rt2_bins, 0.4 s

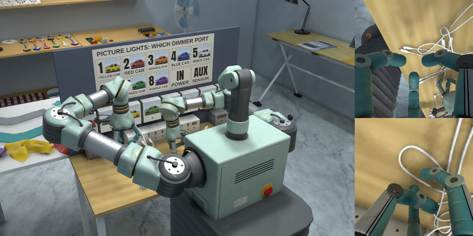R 500 -82 25, -5 -16 -99, 26 95 -17, 31, tips 0 29 103, 18 10 147, -18 10 147. L 437 203 187, 0 0 -100, 99 17 0, 28, tips 0 22 132, 19 -11 133, -19 -11 132. Base. Camera -667 623 924, 76 -45 -47, -51 -86 0

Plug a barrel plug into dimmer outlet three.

0 128 128 125 128 128 128 200 128 128 128 128 128 128 128 128 128 128 128 128 128 128 128 205 128 128 128 128 128 128 128 128 128 128 128 128
